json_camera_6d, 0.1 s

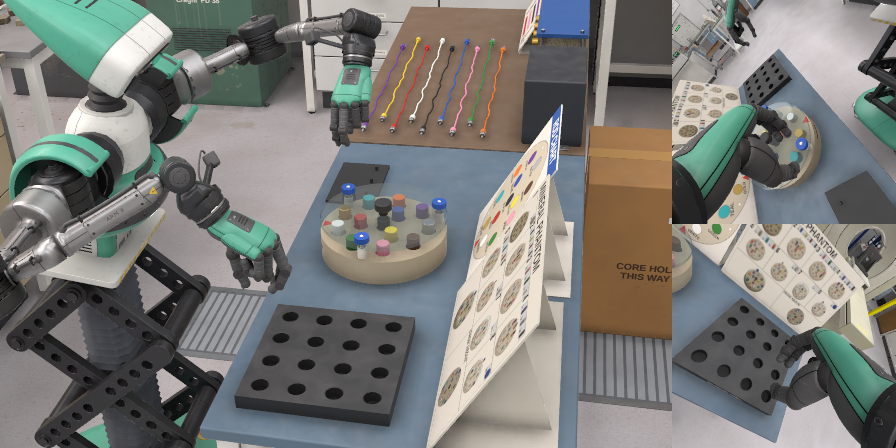R -122 91 1523, 5 86 51, 98 5 -19, 31, tips 15 24 124, 23 70 125, 6 70 125, -10 40 66, -22 39 59. L 21 -182 1941, 7 86 51, 27 -51 82, 39, tips 15 -20 124, 24 -74 125, 6 -74 125, -10 -41 63, -22 -40 57. Base. Camera 1039, -5 -85 -52
{"right": {"position": [-0.122, 0.091, 1.523], "rotation": [0.188, -0.513, 0.838, 0.981, 0.055, -0.186], "gripper": 0.031, "thumb": [0.015, 0.024, 0.124], "index": [0.023, 0.070, 0.125], "middle": [0.006, 0.070, 0.125], "ring": [-0.010, 0.040, 0.066], "little": [-0.022, 0.039, 0.059]}, "left": {"position": [0.021, -0.182, 1.941], "rotation": [-0.960, -0.087, 0.268, 0.274, -0.510, 0.815], "gripper": 0.039, "thumb": [0.015, -0.020, 0.124], "index": [0.024, -0.074, 0.125], "middle": [0.006, -0.074, 0.125], "ring": [-0.010, -0.041, 0.063], "little": [-0.022, -0.040, 0.057]}, "base": [0.000, 0.000, 0.000]}

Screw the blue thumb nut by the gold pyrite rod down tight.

{"right": {"position": [-0.122, 0.091, 1.523], "rotation": [0.188, -0.512, 0.838, 0.981, 0.054, -0.187], "gripper": 0.030, "thumb": [0.015, 0.024, 0.124], "index": [0.023, 0.069, 0.125], "middle": [0.006, 0.070, 0.125], "ring": [-0.010, 0.040, 0.066], "little": [-0.022, 0.039, 0.059]}, "left": {"position": [0.022, -0.209, 1.977], "rotation": [-0.992, -0.011, 0.128, 0.115, -0.519, 0.847], "gripper": 0.052, "thumb": [0.015, -0.015, 0.124], "index": [0.024, -0.079, 0.125], "middle": [0.006, -0.079, 0.125], "ring": [-0.010, -0.041, 0.064], "little": [-0.022, -0.040, 0.058]}, "base": [0.000, 0.000, 0.000]}
